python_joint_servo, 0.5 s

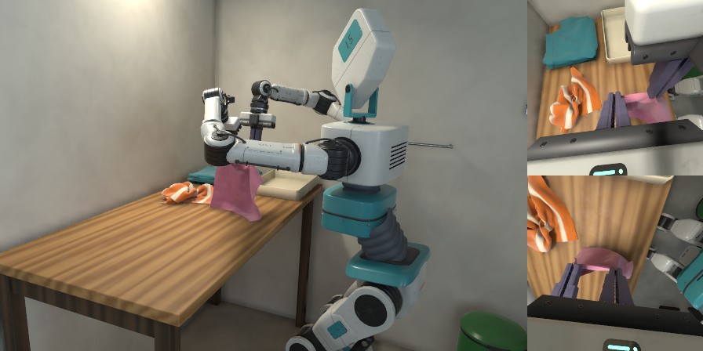R joints 115 9 -92 76 -59 87 146, 449 53 1013, -4 22 -97, -98 -21 -1, 4. L joints 93 35 -66 84 -76 86 -26, 537 76 1016, 11 -53 -84, -98 -21 0, 4. Torso joints 262. Base. Camera -400 1242 1290, 54 -81 -23, -82 -56 4
right.servo_j([2.006, 0.162, -1.607, 1.322, -1.038, 1.515, 2.546])
right.gripper.move(0.004)
left.servo_j([1.617, 0.609, -1.156, 1.457, -1.319, 1.505, -0.448])
left.gripper.move(0.004)
torso.move(0.262)
base.move(0.000, 0.000, 0.000)

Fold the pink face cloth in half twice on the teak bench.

right.servo_j([1.963, 0.254, -1.652, 1.415, -1.082, 1.489, 2.521])
right.gripper.move(0.005)
left.servo_j([1.571, 0.530, -1.198, 1.447, -1.384, 1.430, -0.418])
left.gripper.move(0.001)
